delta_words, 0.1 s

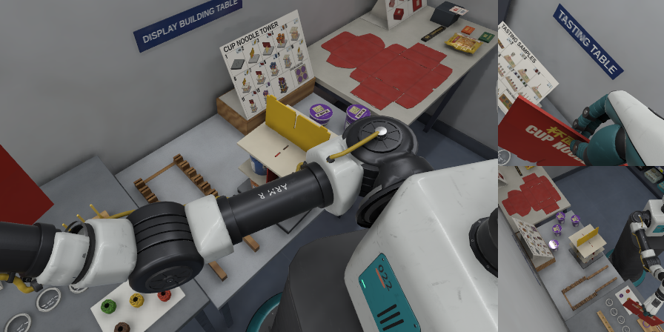R -436 334 193, -12 99 7, -86 -14 50, 0, tips 15 39 124, 24 52 125, 6 53 125, -10 43 56, -22 42 51. Base. Camera 975, 0 80 60, 100 0 0

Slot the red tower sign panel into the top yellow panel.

R right 2 up 1 away 2 tipaway 0 open 1t501515495i498492497m500493496r500499501l501500500 B475491494
